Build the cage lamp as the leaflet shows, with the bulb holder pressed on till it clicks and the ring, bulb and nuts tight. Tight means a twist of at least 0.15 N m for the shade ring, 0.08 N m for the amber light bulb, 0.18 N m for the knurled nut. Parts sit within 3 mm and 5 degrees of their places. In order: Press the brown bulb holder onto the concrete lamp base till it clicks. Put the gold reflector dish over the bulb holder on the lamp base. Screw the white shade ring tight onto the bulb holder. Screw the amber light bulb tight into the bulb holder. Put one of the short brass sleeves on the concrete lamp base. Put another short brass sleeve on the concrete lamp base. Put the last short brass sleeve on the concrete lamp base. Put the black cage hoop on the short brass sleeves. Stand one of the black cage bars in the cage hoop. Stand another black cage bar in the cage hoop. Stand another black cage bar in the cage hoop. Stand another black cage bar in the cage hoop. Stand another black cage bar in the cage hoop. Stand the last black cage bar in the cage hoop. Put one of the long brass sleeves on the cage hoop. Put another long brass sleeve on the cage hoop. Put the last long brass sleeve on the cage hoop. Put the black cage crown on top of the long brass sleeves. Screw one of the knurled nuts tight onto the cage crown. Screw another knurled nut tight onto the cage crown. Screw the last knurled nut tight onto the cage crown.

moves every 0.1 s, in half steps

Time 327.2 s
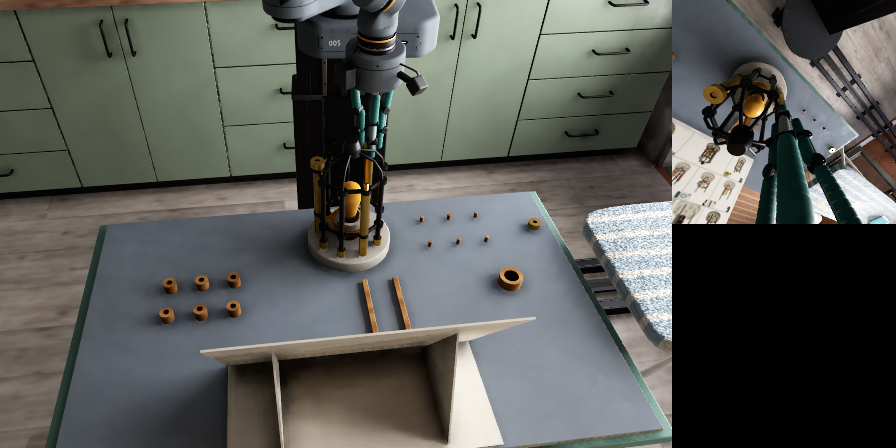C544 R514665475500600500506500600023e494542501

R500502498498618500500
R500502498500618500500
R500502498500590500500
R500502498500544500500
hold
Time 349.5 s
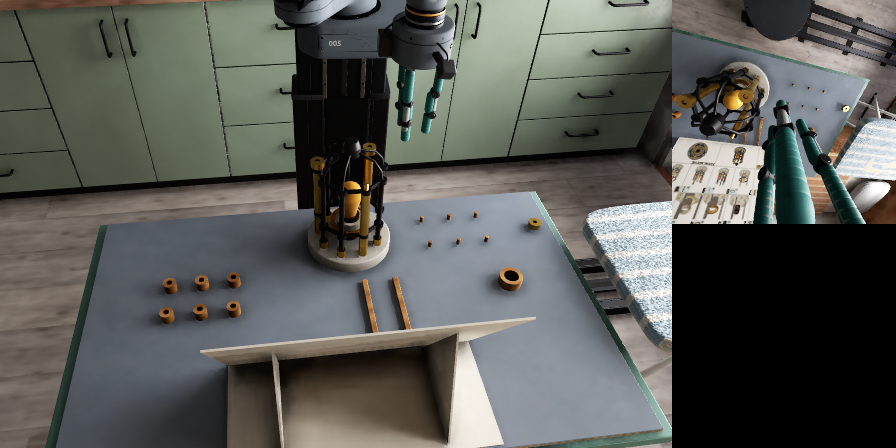C544 R532653475500600500545500589039e501539504

R594556499500452498500
R595554501500452498500
R596554498500452498500
R596556496500454498500
R594556497500454498500
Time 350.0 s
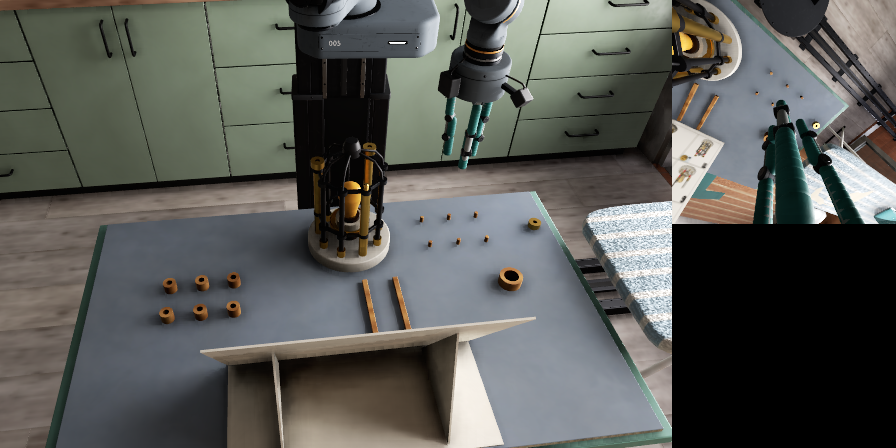C544 R560670475499600500498500600039e526550495

R594554499499452496500
R596554498499452496500e573554489
R596556496498452498500
R594556497498452498500
R596556496499454496500
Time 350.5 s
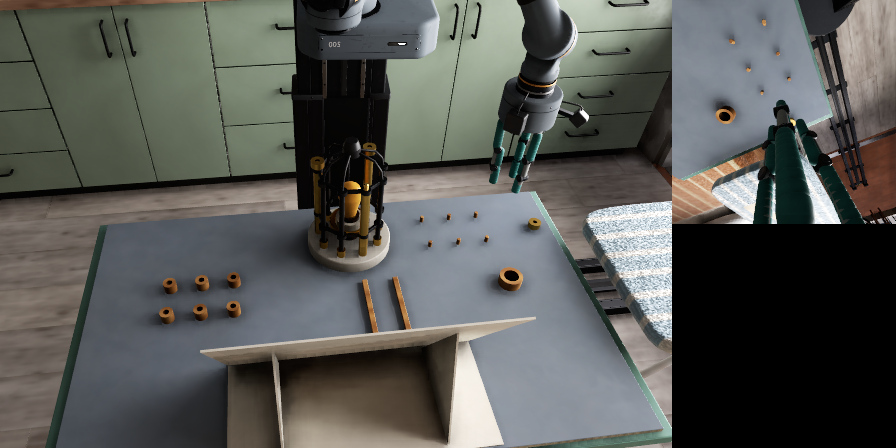C544 R586685475499600500455500589039e549565492

R594558497499454496500
R587562496500456498500
R567570497500466498500
R547576497497478497500
R522560499497488497500
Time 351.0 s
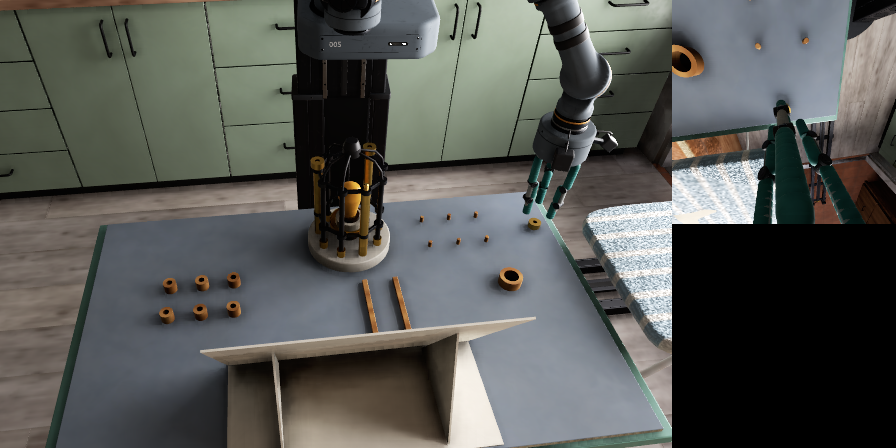C544 R604703475499600500430500571039e567584490

R508538498
R502518498
hold
hold
hold
hold
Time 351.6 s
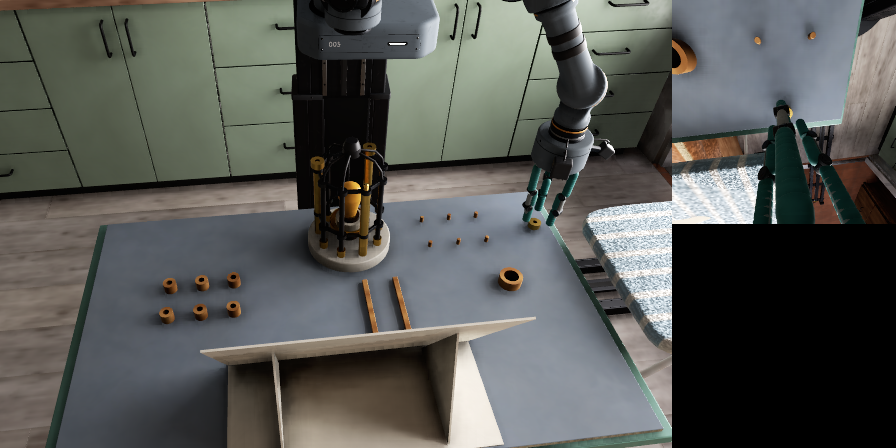C544 R604706475500600499429501571039e569588490

R500506500
R498514500
R498522502
R498528502
R500524502
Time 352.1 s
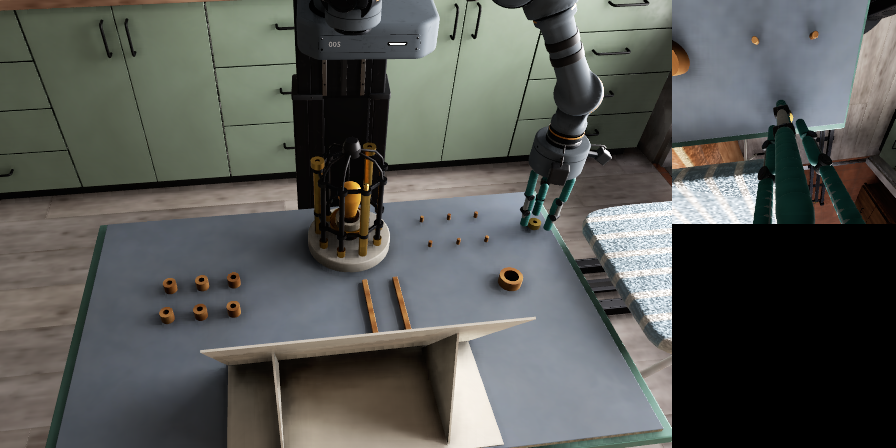C544 R604710475500600499429501571039e570591489

R500516500
R502508500
hold
hold
R500500500500500500480
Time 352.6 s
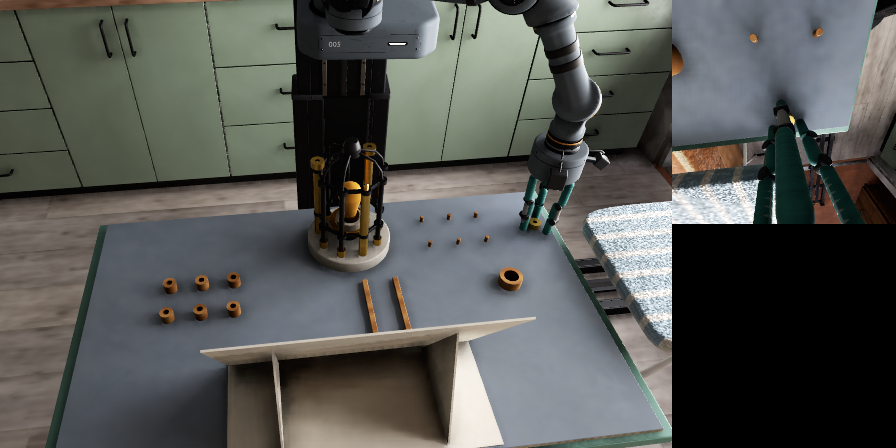C544 R604713475501600499429501571039e570593489

hold
hold
hold
hold
hold
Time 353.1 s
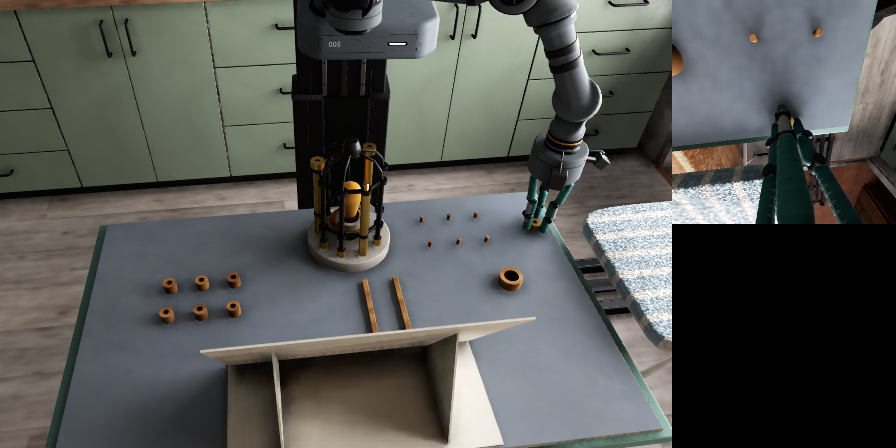C544 R604713475501600499429501571024e570593489

hold
R500500500500500500505
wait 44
R500486500
R500470500
R500448500
R498436500
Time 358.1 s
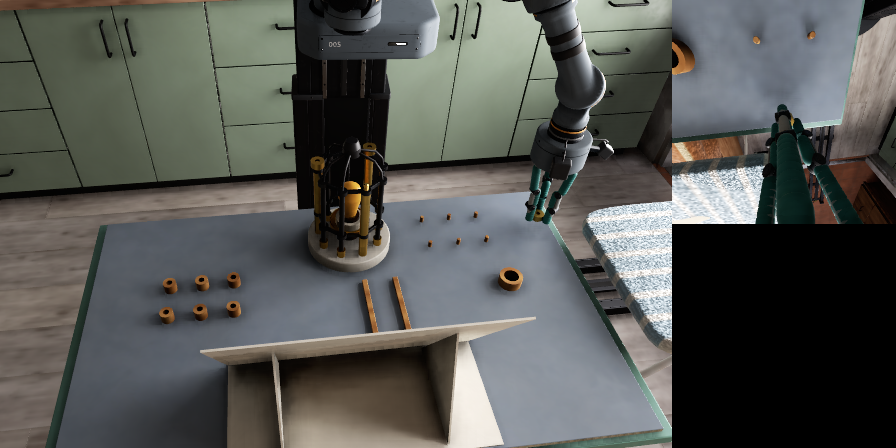C544 R604707475501600499429501571024e569588490

R498444500
R500464500
R502482500
hold
R500500500
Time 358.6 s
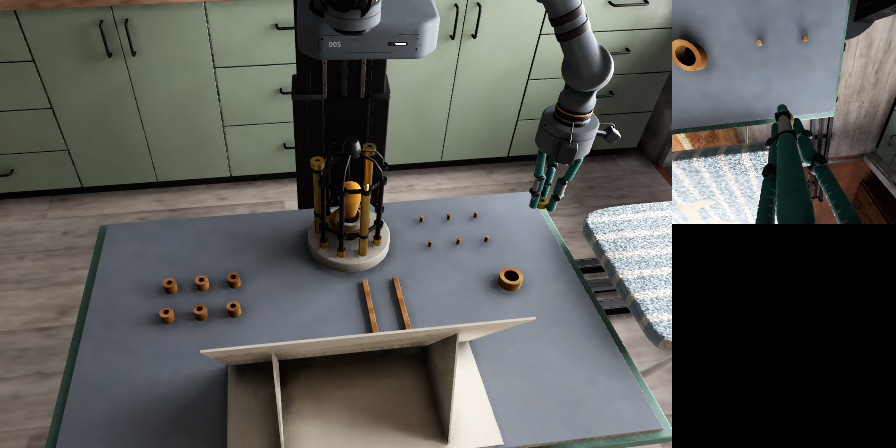C544 R604698475500600499429501571024e567581491

hold
hold
R489494496500488500500
R478488493500474500500
R463478490502458500500
R448472489502444500500
